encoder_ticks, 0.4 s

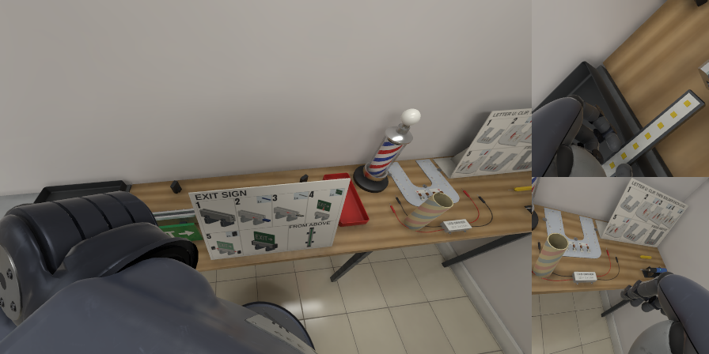R joints 3 94 7 124 77 -66 38, 459 -382 388, 0 0 -100, 100 0 0, 96, tips 15 -12 123, 21 106 124, 4 106 125, -13 107 122, -28 104 102. L joints -40 20 74 84 59 -64 -36, 46 692 63, -12 -4 -99, -79 -60 13, 7, tips 19 -31 106, 18 -62 108, 6 -45 63, -10 -43 56, -22 -41 51. Torso joints 781. Base. Head 34 52. Camera 113 43 725, 51 34 -79, 56 -83 0
2084,3116,2126,3454,2924,1299,2478,96,15,-12,123,21,106,124,4,106,125,-13,107,122,-28,104,102,1592,2275,2887,3008,2717,1322,1638,7,19,-31,106,18,-62,108,6,-45,63,-10,-43,56,-22,-41,51,781,0,0,2048,2434,2639

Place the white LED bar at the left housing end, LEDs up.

2084,3115,2125,3453,2924,1299,2477,96,15,-12,123,21,106,124,4,106,125,-13,107,122,-28,104,102,1594,2265,2880,3026,2708,1323,1649,0,18,-34,104,19,-57,106,6,-45,63,-10,-42,56,-21,-41,52,781,0,0,2048,2434,2639
